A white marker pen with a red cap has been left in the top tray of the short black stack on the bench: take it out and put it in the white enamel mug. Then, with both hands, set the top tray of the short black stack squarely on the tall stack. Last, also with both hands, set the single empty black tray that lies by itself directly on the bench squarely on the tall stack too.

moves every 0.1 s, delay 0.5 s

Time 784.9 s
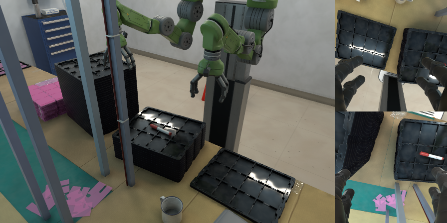C531 R438607540500600500594500466126t518426647i518574647m482574647r482426647e493571588 L537609463500600500406500535092t518556647i518448647m482448647r482552647e580574520

R500503500500482500500 L480510523500482500500t500492500i500510500m500510500r500490500
R500503500500481500500 L480510523500482500500t500489500i500506500m500506500r500494500
R500503501500481500500 L480510523500481501500t500488500i500504500m500504500r500496500
R500504501500482500500 L481510523501481501500t500499499i500503499m500503499r500497499
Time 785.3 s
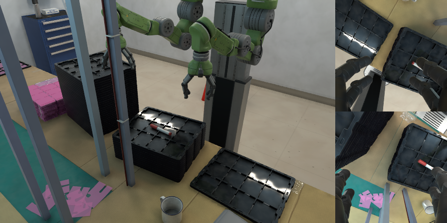C531 R438609540500600500600499492126t518426647i518574647m482574647r482426647e493572588 L528614472500600500400500509069t518546647i518462647m482462647r482538647e578578525

R500503501500482500500 L482509523501482500500t500491498i500515496m500515496r500485496
R501503501500482500500 L481509523500482500500t500496500i500501500m500501500r500499500
R501503500500482500500 L481510523500482501500t500492499i500508498m500508498r500492498e490507508
R500504500500482501500 L481510523500482501500t500499501i500493502m500493502r500507502e491505508
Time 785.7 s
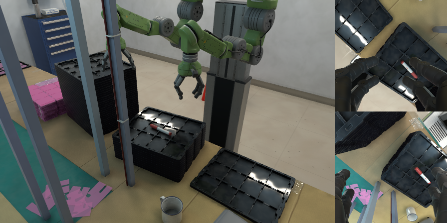C531 R437610540500600500598500520126t518426647i518574647m482574647r482426647e493572588 L519618482501600499402500482046t518534647i518473647m482473647r482527647e574583529

R500503501499481501500 L481509523500481500500e490504507
R501503501499481500500 L482510522500481500500e490505507
R500503500500482500500 L484508520500484501500e491503506
R500504500500482500500 L487507517500487501500e493503505
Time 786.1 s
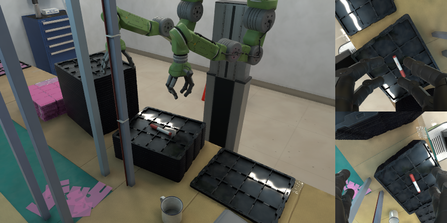C531 R437612540501600500589499546126t518426647i518574647m482574647r482426647e493572588 L510623492500600500410500455030t518526646i518480645m482480645r482520645e570587533

R501503500500484500500 L489505514500488501500e493502504
R502502500500487500500e499501499 L491505512500489501500e494500503
R501502500500489500500 L494503509500493500500
R501501501500490500500
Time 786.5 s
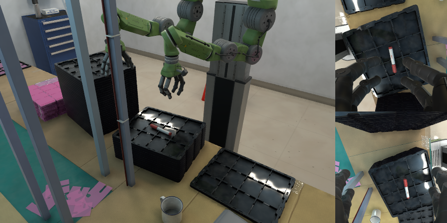C531 R436614540500600500573500569126t518426647i518574647m482574647r482426647e493572588 L502627501501600500426500433035t518526647i518475647m482475647r482525647e566589536

R501500501500493501500
L502500500500500501500
R502499500500499500500
hold
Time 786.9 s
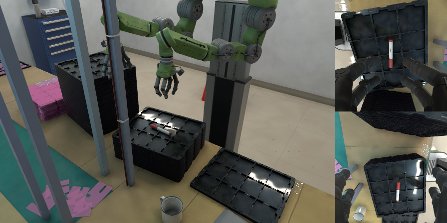C531 R436615539500600500555500583126t518426647i518574647m482574647r482426647e493572588 L497630507500600500438500422035t518526647i518474647m482474647r482526647e564590539

hold
hold
R503499501 L502499500
L503498500
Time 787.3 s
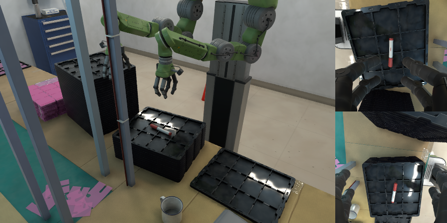C531 R435616539500600500548500588126t518426647i518574647m482574647r482426647e493572588 L496630507500600500439500421035t518526647i518474647m482474647r482526647e564590539

R503498501
R503498501 L503499501
hold
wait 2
R501503500e498506498 L501503500e498503498
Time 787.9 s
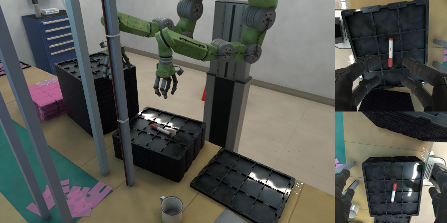C531 R436616540500600500548500588126t518426647i518574647m482574647r482426647e493572588 L496630507500600500439500421035t518526647i518474647m482474647r482526647e564590539

R502509500e498512498 L502509500e498509498
R502515501e499517499 L502515500e498516498
R502520500e499521499 L502520500e498521498
R501525500e499525499 L501525500e499525499
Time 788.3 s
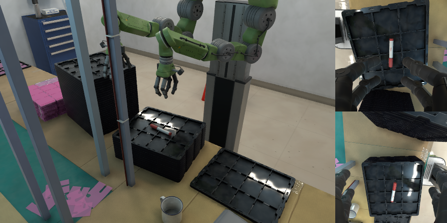C531 R436616540500600500548500588126t518426647i518574647m482574647r482426647e493572588 L497630507500600500439500421035t518526647i518474647m482474647r482526647e564590539

R501529500e499528499 L501529501e499528499
R502527501e499527499 L502528501e499527499
R502523501e499524499 L502523500e499523499
R502520501e499522499 L502520500e499521498
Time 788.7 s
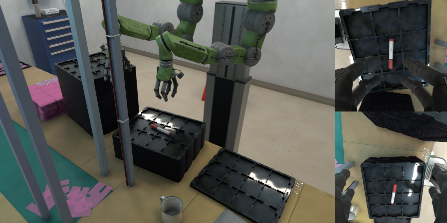C531 R436621540500600500548500588126t518426647i518574647m482574647r482426647e493577588 L497635507500600500439500421035t518526647i518474647m482474647r482526647e564594539

R502520501e499522499 L502520501e499521498
R502520500e499522499 L502521501e499522499
R502520500e499521498 L502520500e498521498
R501520500e499521499 L502521500e498521498
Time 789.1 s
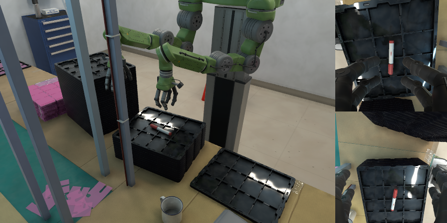C531 R436633540500600500548500588126t518426647i518574647m482574647r482426647e493588588 L497647507500600500439500421035t518526647i518474647m482474647r482526647e564605539

R501520501e499521499 L501521500e499521499
R502520501e499521499 L501520501e499521499
R502519500e499521499 L502519501e499520499
R502519500e499520498 L502519500e499520498
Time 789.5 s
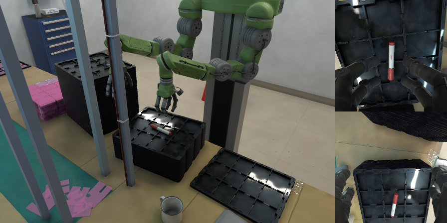C531 R436642540500600500548500588126t518426647i518574647m482574647r482426647e493598588 L497656507500600500439500421035t518526647i518474647m482474647r482526647e564614539

R502515500e499517499 L502516500e498517498
R501509500e498513498 L501510500e497513498
R501503501e498506499
hold
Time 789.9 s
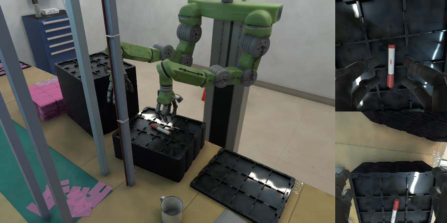C531 R436651540500600500548500588126t518426647i518574647m482574647r482426647e493606588 L497665507500600500439500421035t518526647i518474647m482474647r482526647e564623539

hold
hold
hold
L502507500
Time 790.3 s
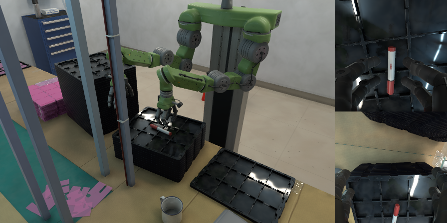C531 R436657540500600500548500588126t518426647i518574647m482574647r482426647e493614588 L497671507500600500439500421035t518526647i518474647m482474647r482526647e564630539

L502515499
L503522499
R502499500 L503525499501500500500
L502524499
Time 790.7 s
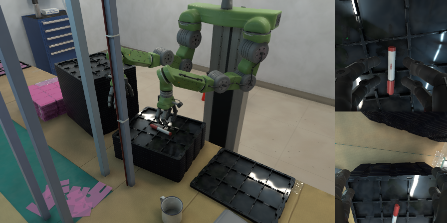C531 R436657540500600500548500588126t518426647i518574647m482574647r482426647e493614588 L497671507500600500439500421035t518526647i518474647m482474647r482526647e564631539

L501519499
L502514500
L502509501
L502504501
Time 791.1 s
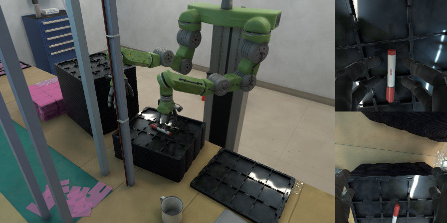C531 R436657540500600500548500588126t518426647i518574647m482574647r482426647e493614588 L497678507500600500439500421035t518526647i518474647m482474647r482526647e564635539

hold
L501500500
Lt500497500i500503500m500503500r500497500
Lt500494500i500506500m500506500r500494500
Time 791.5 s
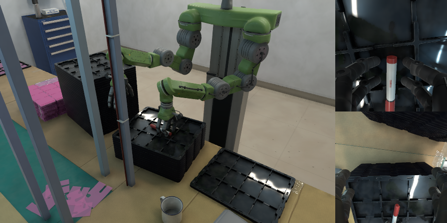C531 R436657540500600500548500588126t518426647i518574647m482574647r482426647e493614588 L497686507500600501439501421035t518526647i518474647m482474647r482526647e565640539

hold
Lt500494500i500506500m500506500r500494500
Lt500494500i500506500m500506500r500494500
Lt500494500i500506500m500506500r500494500
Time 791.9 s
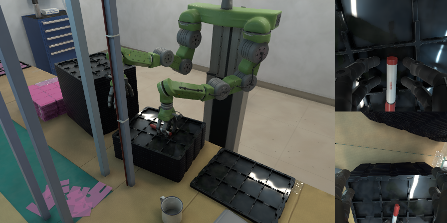C531 R436657540500600500548500588126t518426647i518574647m482574647r482426647e493614588 L497687507500600500439500421035t518526647i518474647m482474647r482526647e565641539

Lt500494500i500506500m500506500r500494500
Lt500494500i500506500m500506500r500494500
Lt500494498i500509497m500509497r500491497
Lt500483491i500526487m500525487r500475487
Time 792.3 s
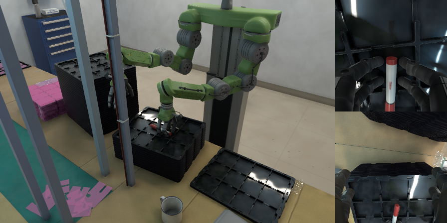C531 R436657540500600500548500588126t518426647i518574647m482574647r482426647e493614588 L497687507500600500439500421021t518518647i518481647m482481647r482519647e565641539

Lt500473483i500540474m500538474r500462475
Lt500470481i500542470m500542471r500459471
Lt500471482i500542471m500541472r500460472
Lt500472483r500460473
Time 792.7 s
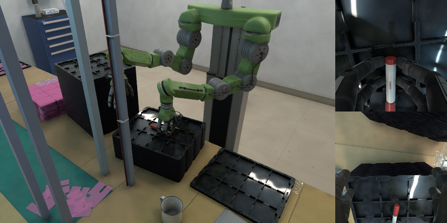C531 R436657540500600500548500588126t518426647i518574647m482574647r482426647e493614588 L497686507500600500439500421013t518514648i518484648m482485648r482515648e565641539

hold
hold
L502489500
L502478499499501500500
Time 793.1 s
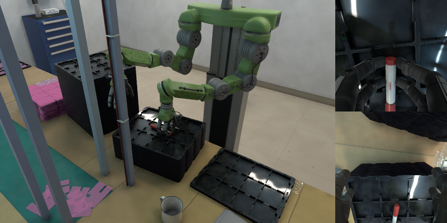C531 R436657540500600500548500588126t518426647i518574647m482574647r482426647e493614588 L497687507500600501439501421010t518512646i518486646m482487646r482513646e565641539

L502468493498503499500
L502464485497506498500
L503467472494510497500
L504477462492513496500
L505485457490514495500
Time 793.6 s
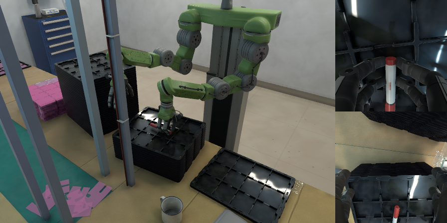C531 R436657540500600500548500588126t518426647i518574647m482574647r482426647e493614588 L497684507500600500438500421010t518512646i518486646m482487646r482513646e565640539

L505489456490515495500
L506490456489515495500
L506490456489515495500
L505492456488515495500
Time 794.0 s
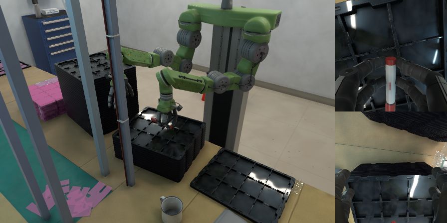C531 R436657540500600500548500588126t518426647i518574647m482574647r482426647e493614588 L498671498503600493430497429010t518512646i518486646m482487646r482513646e563630537

L504494456488515496500
L503496456487515496500
L503498456486514497500
L503499457486513497500
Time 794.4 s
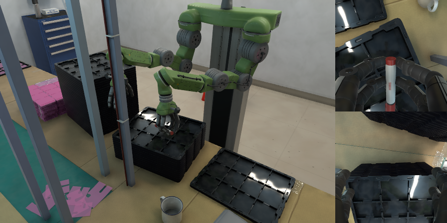C531 R436657540500600500548500588126t518426647i518574647m482574647r482426647e493614588 L499666478508597478416495446010t518512646i518486646m482487646r482513646e559624531

L502500458485513498500
L501502458485513498500
L502504458484512498500
L501504459484512499500
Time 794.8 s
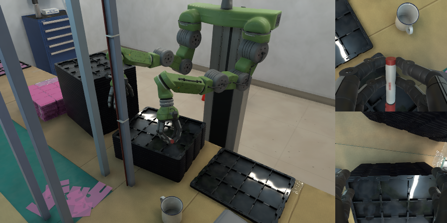C531 R436657540500600500548500588126t518426647i518574647m482574647r482426647e493614588 L500664459508592460406494467010t518512646i518486646m482487646r482513646e558623526

L501506459484512499500
L500506460483512500500
L500507460483512500500
L500508461483512500500
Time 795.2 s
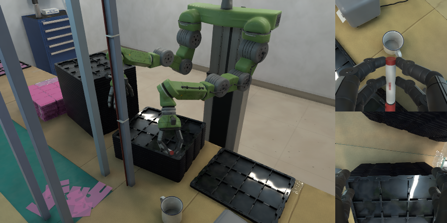C531 R436657540500600500548500588126t518426647i518574647m482574647r482426647e493614588 L500664440503582442401493486010t518512646i518486646m482487646r482513646e559628523

L499508461483511501500
L499508464485510501500
L500507468487510501500
L501505477489508501500
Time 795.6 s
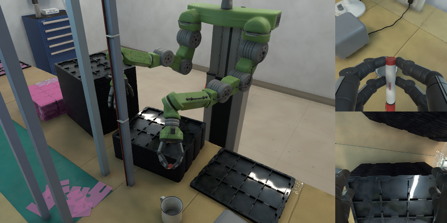C531 R436657540500600500548500588126t518426647i518574647m482574647r482426647e493614588 L500666422493566425400495504010t518512646i518486646m482487646r482513646e562634519

L501503485492505501500
L500501493496503501500
hold
hold
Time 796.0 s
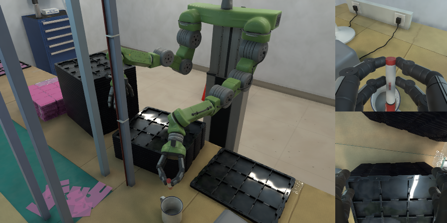C531 R436657540500600500548500588126t518426647i518574647m482574647r482426647e493614588 L499669405482549415402498520010t518512646i518486646m482487646r482513646e564639515

hold
L503509501
L504520502499500500500
L504528503
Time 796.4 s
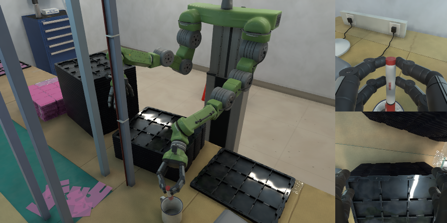C531 R436657539500600500548500588126t518426647i518574647m482574647r482426647e493614588 L498670398476541412404500526010t518512646i518486646m482487646r482513646e565640511

L503530505
L503532507
L503531508
L503526507
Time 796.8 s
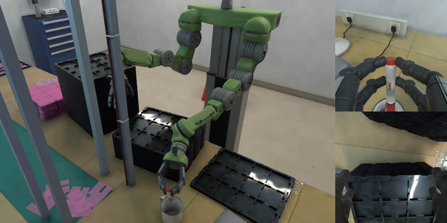C531 R436657540500600500548500588126t518426647i518574647m482574647r482426647e493614588 L499673399476541412404500527010t518512646i518486646m482487646r482513646e565641511

L503521506
L502516505
L501511504t500478489i500533481m500533481r500468482
L502506503t500492497i500513495m500512495r500488495
